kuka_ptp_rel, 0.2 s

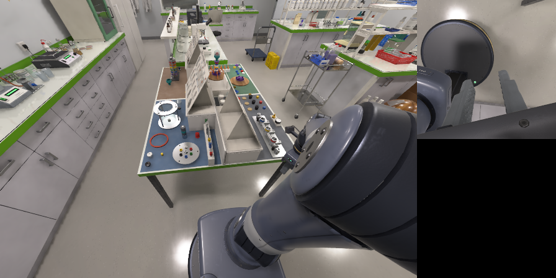R joints 45 3 112 0 65 -70, 259 -199 256, 0 0 -100, 43 -90 0, 34. Torso joints 528. Base. Head -6 49. Camera 18 144 751, 65 -7 -75, -11 -99 0

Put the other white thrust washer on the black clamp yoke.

SET_base({forward 0.0, left -66.1, turn_left 0.01})
